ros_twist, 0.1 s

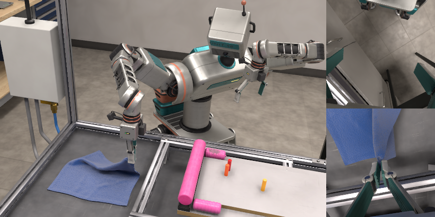R 542 -701 912, 0 0 -100, -70 71 0, 5. L 437 -16 947, -12 0 -99, 0 100 0, 144. Camera 1588 -1242 1831, -72 47 -51, 52 85 4

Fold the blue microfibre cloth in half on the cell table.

right_twist: {linear: {x: 0.011, y: -0.007, z: -0.011}, angular: {x: 0.00, y: 0.00, z: 0.00}}
right_gripper: {position: 0.000}
left_twist: {linear: {x: 0.000, y: 0.000, z: 0.000}, angular: {x: 0.00, y: 0.00, z: 0.00}}
left_gripper: {position: 0.144}
